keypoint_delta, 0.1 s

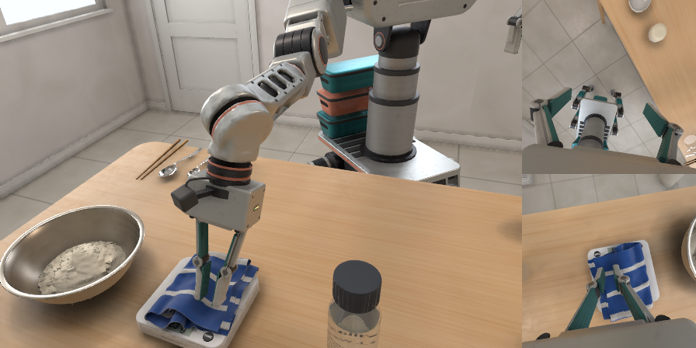R -108 466 438, -23 93 -28, -91 -11 40, 19. L 565 250 861, 0 100 0, -93 0 -37, 144. Camera 534, -3 52 86, 100 7 0

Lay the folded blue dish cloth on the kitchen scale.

R506514498491500504503500498 L500500500
